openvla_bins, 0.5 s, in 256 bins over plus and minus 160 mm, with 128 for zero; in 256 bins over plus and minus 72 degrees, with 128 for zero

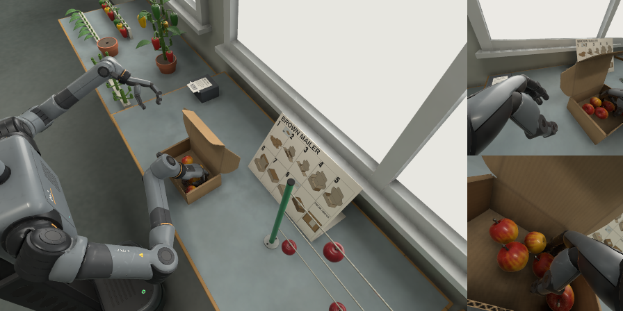R -167 107 1256, -1 60 80, 90 -35 28, 63, tips 18 5 124, 27 89 127, 6 80 126, -12 34 94. L -362 -227 1285, 28 91 30, -88 37 -30, 49, tips 17 -14 123, 27 -79 125, 6 -80 125, -16 -80 121. Base. Camera 1895, 2 -60 -80

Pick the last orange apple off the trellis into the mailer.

125 109 100 128 128 128 176 128 129 128 128 130 128 128 131 128 128 128 128 128 128 128 128 128 128 132 128 128 128 128 128 128 128 128 128 128 128 128 128 128 128
